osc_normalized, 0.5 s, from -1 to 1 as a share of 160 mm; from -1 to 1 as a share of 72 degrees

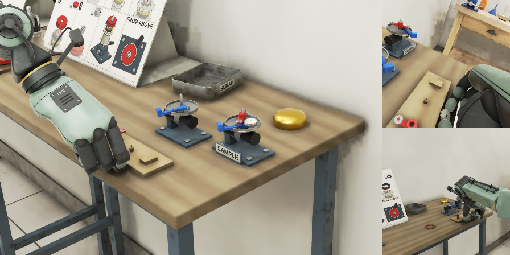R 408 -300 -2, 25 -6 -97, -23 -97 0, 6, tips 23 37 129, 24 72 130, 8 52 83, -13 50 74. Camera -194 -957 484, 70 56 -43, 61 -79 -5

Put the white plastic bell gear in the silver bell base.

[-0.009, 0.001, 0.000, 0.000, 0.000, 0.000, 0.87, 0.001, -0.006, -0.003, -0.001, 0.013, 0.007, 0.000, -0.001, -0.010, 0.000, 0.000, 0.000]
